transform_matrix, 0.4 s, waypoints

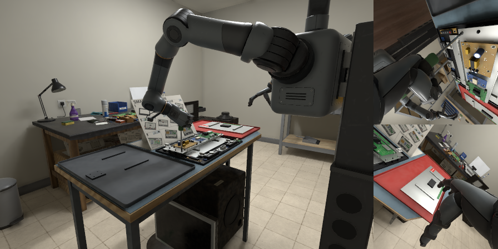R 469 -515 183, 0 0 -100, 98 21 0, 96, tips 17 -26 116, 31 121 114, 6 122 115, -20 122 111. L 516 119 168, 12 -95 -27, 91 0 42, 0, tips 23 -35 94, 25 -44 67, 6 -38 65, -13 -36 58. Base. Camera -163 804 370, 70 -68 -22, -70 -72 -1
right matrix: -0.210 0.978 0.001 0.469 0.978 0.210 0.001 -0.515 0.001 0.002 -1.000 0.183; gripper: 0.096; thumb: 0.017 -0.026 0.116; index: 0.031 0.121 0.114; middle: 0.006 0.122 0.115; ring: -0.020 0.122 0.111
left matrix: 0.405 0.906 0.124 0.516 0.299 -0.003 -0.954 0.119 -0.864 0.423 -0.273 0.168; gripper: 0.000; thumb: 0.023 -0.035 0.094; index: 0.025 -0.044 0.067; middle: 0.006 -0.038 0.065; ring: -0.013 -0.036 0.058
base: 0.000 0.000 0.000

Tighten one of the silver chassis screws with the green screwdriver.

right matrix: -0.205 0.979 0.000 0.468 0.979 0.205 0.000 -0.516 0.000 0.000 -1.000 0.183; thumb: 0.016 -0.030 0.114; index: 0.030 0.121 0.114
left matrix: 0.476 0.864 -0.166 0.496 0.166 -0.274 -0.947 0.122 -0.864 0.423 -0.274 0.168; thumb: 0.023 -0.036 0.094; index: 0.025 -0.045 0.064; middle: 0.006 -0.040 0.058; ring: -0.013 -0.036 0.057
base: 0.000 0.000 -0.001
